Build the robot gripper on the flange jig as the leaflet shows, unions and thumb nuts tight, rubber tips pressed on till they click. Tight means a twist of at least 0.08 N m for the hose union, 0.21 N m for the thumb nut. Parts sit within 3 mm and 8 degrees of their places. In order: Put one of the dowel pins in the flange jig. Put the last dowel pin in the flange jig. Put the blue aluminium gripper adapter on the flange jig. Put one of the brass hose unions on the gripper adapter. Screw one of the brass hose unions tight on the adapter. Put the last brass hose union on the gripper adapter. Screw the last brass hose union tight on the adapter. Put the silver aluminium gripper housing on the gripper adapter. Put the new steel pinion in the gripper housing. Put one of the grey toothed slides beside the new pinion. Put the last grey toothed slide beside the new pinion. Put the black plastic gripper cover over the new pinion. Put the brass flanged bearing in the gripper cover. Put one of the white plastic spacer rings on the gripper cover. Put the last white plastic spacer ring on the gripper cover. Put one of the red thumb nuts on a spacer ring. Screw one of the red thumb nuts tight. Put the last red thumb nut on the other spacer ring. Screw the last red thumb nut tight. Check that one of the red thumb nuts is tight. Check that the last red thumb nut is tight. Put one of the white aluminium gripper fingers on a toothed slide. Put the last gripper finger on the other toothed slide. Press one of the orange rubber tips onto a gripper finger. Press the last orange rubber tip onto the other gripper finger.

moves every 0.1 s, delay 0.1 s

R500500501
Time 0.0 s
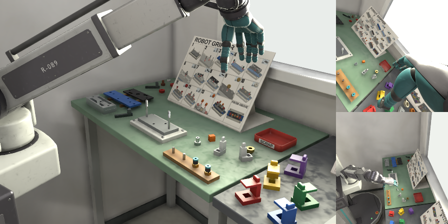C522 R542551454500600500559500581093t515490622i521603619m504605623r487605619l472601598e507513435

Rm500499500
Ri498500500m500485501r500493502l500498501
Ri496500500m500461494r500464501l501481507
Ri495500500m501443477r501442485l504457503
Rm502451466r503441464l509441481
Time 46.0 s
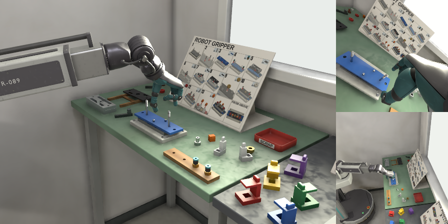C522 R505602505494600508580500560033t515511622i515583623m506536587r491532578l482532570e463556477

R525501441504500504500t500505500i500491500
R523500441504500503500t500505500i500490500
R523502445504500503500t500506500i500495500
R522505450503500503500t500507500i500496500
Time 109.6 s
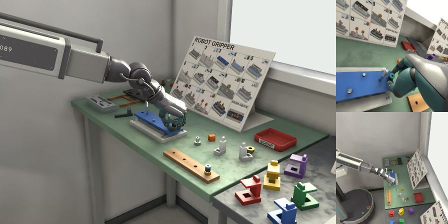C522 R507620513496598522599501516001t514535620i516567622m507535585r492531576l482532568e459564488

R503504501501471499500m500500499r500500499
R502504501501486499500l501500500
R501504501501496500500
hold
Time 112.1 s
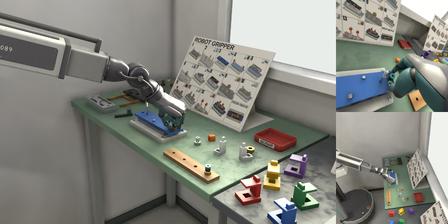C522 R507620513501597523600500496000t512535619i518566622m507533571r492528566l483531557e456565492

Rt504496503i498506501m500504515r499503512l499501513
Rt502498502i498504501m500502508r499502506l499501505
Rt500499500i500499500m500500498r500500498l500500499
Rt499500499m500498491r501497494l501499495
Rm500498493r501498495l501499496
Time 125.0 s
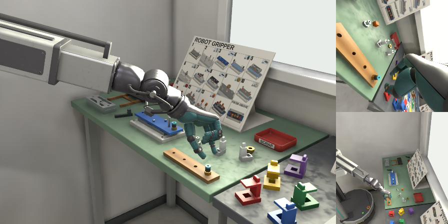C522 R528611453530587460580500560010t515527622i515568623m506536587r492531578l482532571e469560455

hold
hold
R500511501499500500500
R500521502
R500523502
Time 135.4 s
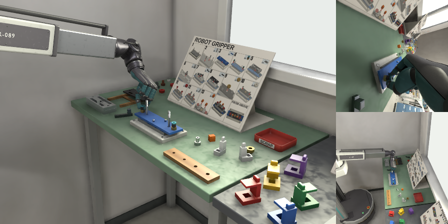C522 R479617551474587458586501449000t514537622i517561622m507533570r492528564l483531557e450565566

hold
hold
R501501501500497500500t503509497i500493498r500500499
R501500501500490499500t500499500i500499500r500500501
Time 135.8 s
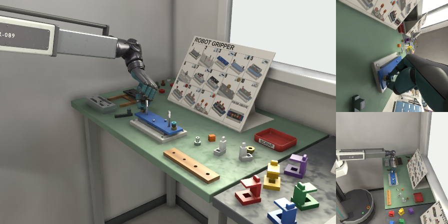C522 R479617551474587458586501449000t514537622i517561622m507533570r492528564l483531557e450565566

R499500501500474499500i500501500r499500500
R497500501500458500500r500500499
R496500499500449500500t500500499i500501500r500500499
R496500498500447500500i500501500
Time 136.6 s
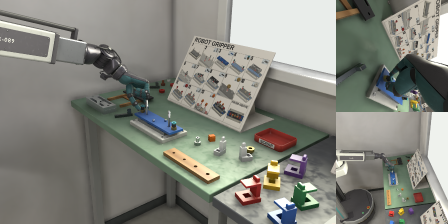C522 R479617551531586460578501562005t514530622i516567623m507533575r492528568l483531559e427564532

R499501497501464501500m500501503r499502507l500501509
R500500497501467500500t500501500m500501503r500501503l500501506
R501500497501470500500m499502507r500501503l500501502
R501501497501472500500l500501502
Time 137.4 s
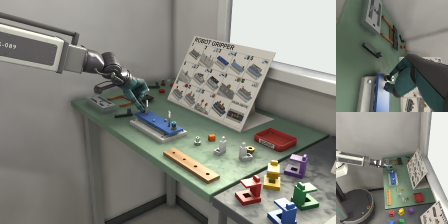C522 R478617550550586503492501600006t515530622i515566623m506536586r492531578l482532569e440564508

R502500500501487501500
hold
Rt499499500
Rt499500500i500499500
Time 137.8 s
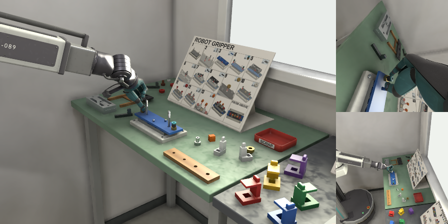C522 R479617550548587513474500597005t516530622i515565623m506536586r492532578l482532570e444564507

R502500501t499504500i501496499
R502500502i501495499
Rt499504500i500499500
R501500501500501500500t500500499i499505501
R500500501500506500500t501507497i500498499m500500499r500499498l500500499
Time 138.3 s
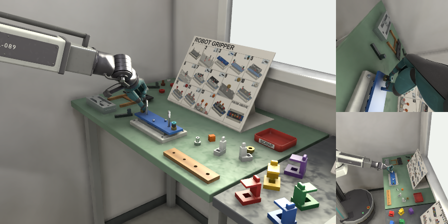C522 R479617551548587513474500597000t515534622i516563622m506536586r492532578l482532570e444564507

R500501502500514500500t502517494i502485497m501498496r500499496l501499497
R500501502500522500500t502522491i503479494r500499496l502499496
R499501503500527500500m500498496r500499496l502500496
R499501503500530500500t503521491i503480493m500498496r500499496l502500496
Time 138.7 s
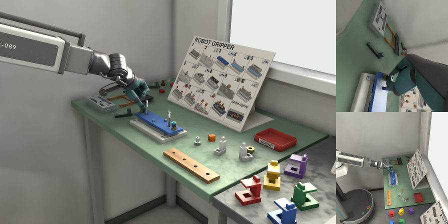C522 R479617550550587501498500600000t514538621i516561622m507534583r492531575l483531567e437564511

R500501503500531500500m500498496r500499496l501499496
R500500504500530500500t505521491m500499496r500499496l501499496
R500500504499529500500i503481494m500499496r500499496l500499496
R501501504499530500500t506522490m500499496r500499496
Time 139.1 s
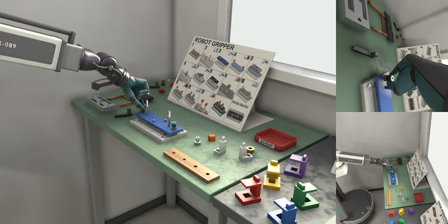C522 R479617551545587480541500591000t513537621i516560622m507533579r492529571l484530561e429563521

R502501504499535499500m500499496r500499496l500500498
R503500504499542499500m500499496r500499496
R504500504499547499500t507521491i503483495m500499496r500500496l501501499
R505500504499550499500t506520491i503484495m500500497
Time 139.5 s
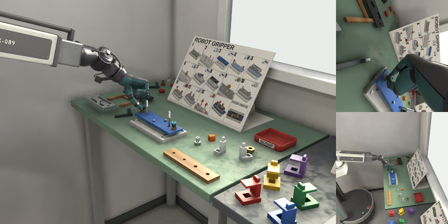C522 R479617551527587459583501556000t514537621i516560622m507532574r492528567l483530558e428564539

R505501504499551499500t506519492i502486496m500501498l500501499
R505501503499550500500t505517493i501489497m500501498r500500497
R505501502499551500500t506516494i501491498
R505501501499550501500t506515495i501492498r500501498
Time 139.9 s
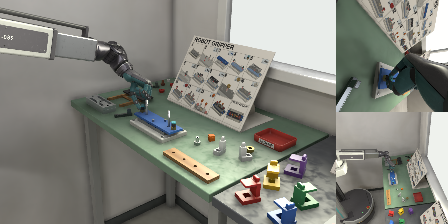C522 R479617551493587452599500486000t513536622i516560622m507532571r492528564l483531556e441565560

R504500502499534501500t506514495i501494498
R503500502t506513496i501495499
Rt506512496i500496499
Rt506511496i500497499
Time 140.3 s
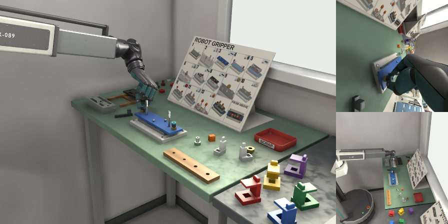C522 R479617551474587458586500449000t513536622i516561622m507533570r492529564l483531556e450566566

Rt505509497
R502501501500498500500t502504499i500498500
R501500501500493500500t500499500i500499500r500499500
R500500502500478500500i500501500r500499500
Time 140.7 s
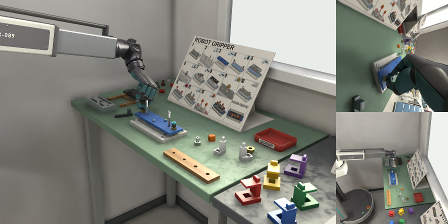C522 R479617551475587457587500451000t513535622i516561622m507533570r492529564l483531556e449565566

R498501501500460500500r500501500
R496501500500450500500t501500499i500502500r500501500
R496500499500448500500t501499499i500503500
R497500498501448499500t500495499i499505500m500500503r500500502l500500502
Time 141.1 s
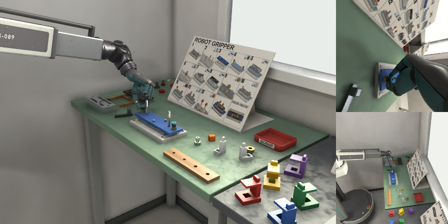C522 R479617552503587450600501507000t514533622i516562622m507533570r493529564l483531556e433565551

R496501498501448499500t501495499i499503500m500500507r499499505l499500505
R496500497501453500500t501497500m500502511r499499506l499500510
R498500497501460500500t501500500m500502507r499502508l500500505
R499500497501463500500m500501504r499502506l501500506
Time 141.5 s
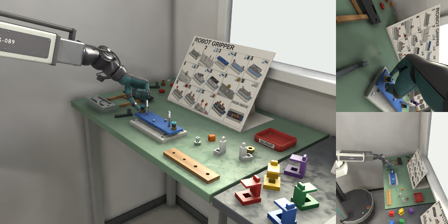C522 R479617551537586466566501575007t514528622i515566622m507534580r492529572l482531564e427564529

R500500497501466500500m500501503r500502505l501500505
R501500497501470500500m500501503r500501503
R501501497501471501500m500501503r500501502l500501502
R501501497501470501500m500501503l500501501
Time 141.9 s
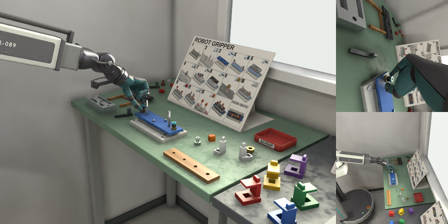C522 R479617551548586484530501595006t515529621i515566622m507535583r492531577l483531568e432563516

R501500497501466501500m499501503l500501501
R502500498501462501500l500501502
R502499499502471500500m500501501
R502499500502486500500
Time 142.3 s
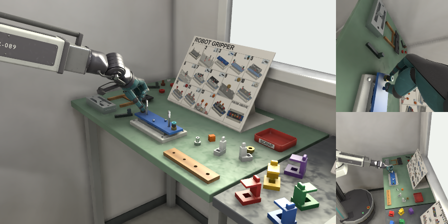C522 R479617550549586511478500597006t516530621i515566622m506536586r491532578l482532570e443564508

Rt498499501
hold
hold
Rt497499501i500501501
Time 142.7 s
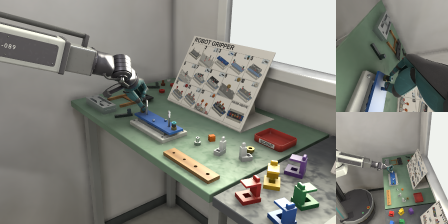C522 R479617550549586513474500597005t517531622i515566622m506537586r491532578l482532570e444564507

Rt498502500
R501501501500500501500t498504500i500497500
Rt499504500i501496499
R501501501500502500500t500504500i501495499
R500501501500508500500i500499500
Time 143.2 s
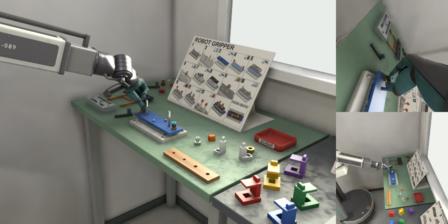C522 R479617551548587513476499597000t515535622i516563622m506537587r491532578l482532570e444564507

R500501502499516500500t500499500i500497500
R500501503499523500500t501505498i500502500
R499501503500528500500t502513494i501493498m500498496r500499496l501500498
R499501503500531500500t503521491i503485496l501499496
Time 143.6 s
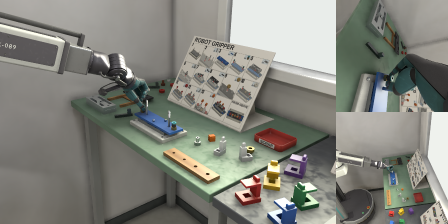C522 R479618551549587499501500600000t515536622i516563622m506536586r491532578l482532570e436564512

R499500503500530500500t503520491i503483495m500498496r500499496
R499500504500529500500t504520492m500498496r500499496l501499496
R499500504499529500500i502483495m500498496r500499496l502500496
R500500505499531499500t505520491i502484495m500499496r500499496l501500496
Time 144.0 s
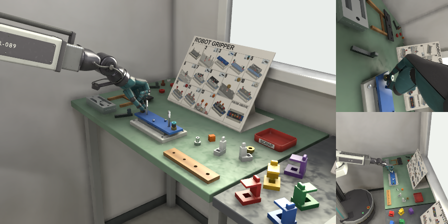C522 R479618550544587479544500590000t513538621i517561622m506534581r492530573l483531564e429564522

R502500505499538499500t506521491m500499496r500499496l501500496
R503500505499544499500m500499496r500499496l500500496
R503499505499548499500t507521490m500499496r500499496
R503499505499550499500m500499496r500499496l500500498
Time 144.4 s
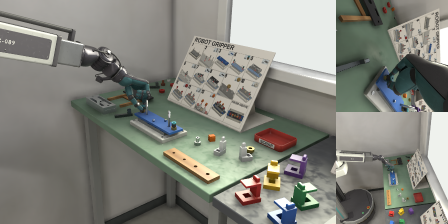C522 R479618551525587458586501551000t512538621i517560622m506533577r492529569l483531559e429564541

R504500505499550500500m501499496r500500496l500500498
R505499504499550500500m501499496r500500496
R505499504498550501500
R505500503498546501500t508522490i501487496m500500497r500500497
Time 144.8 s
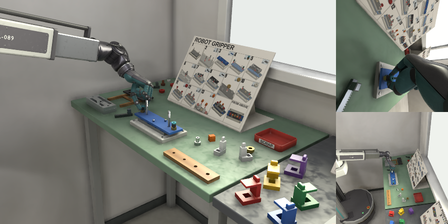C522 R479618551485587453596500471000t512538621i517560622m507532572r492529565l483531556e443566561

R505499504499527500500
R503499503499510500500
R503499503
Rt510522490
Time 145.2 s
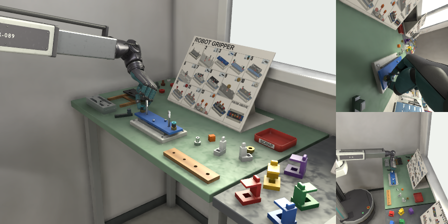C522 R479618551475587457586500449000t512538621i516560622m507532570r492528564l483531556e450566566

R503499503500499501500t507515493i501490497r500500499
R503499503500496501500t502505498i500497499r500500499
R502499503500489500500t500499500i500501500r499500500
R500499503500472500500r499500500
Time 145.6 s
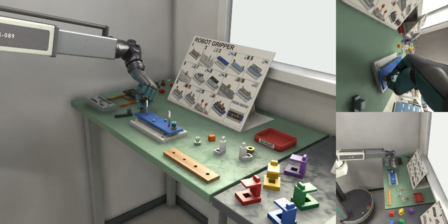C522 R479618551476586456588500452000t511536622i516561622m507532570r492528564l483531556e448566566

R498500502500457500500i500501500r500500499
R496500500501450500500t501501499i500501500r501500500
R496500499501448500500
R496500497501447500500
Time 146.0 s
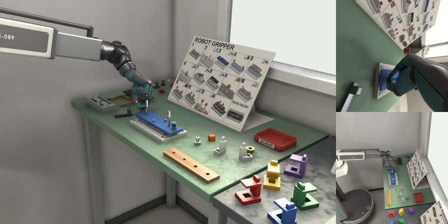C522 R479617552505587450599501512000t512533622i516562622m507532570r493528564l483531556e432565549

R497500497501448500500i500499500
R498500496501454500500t501503499i500498500
R498501496501460500500i500498500r499500499
R499500497502464500500t500503499i500498500
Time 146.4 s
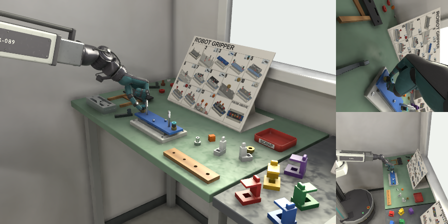C522 R479618551536587465567502574000t512534622i516562622m507532570r493528564l483531556e427564528

R500500497502468500500t500503499i500497499
R501500497501470500500i500496499
R502501497501471500500
R502501497501468501500
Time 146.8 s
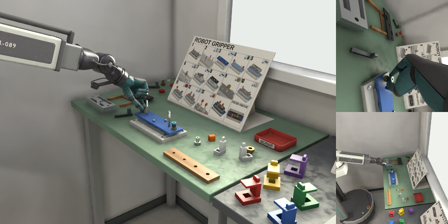C522 R479617551548587486527501596000t512534621i516561622m507532570r492528564l483531556e433564515

R501501497501463501500i501496499
R502500498501463501500
R502499499502476500500i501495499
hold
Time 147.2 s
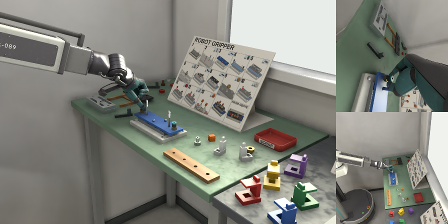C522 R479617550549587511478500598000t512535621i516561622m507532570r492528564l483531556e444564507

R500500500500498501500i500495499
Rt499502500
hold
hold
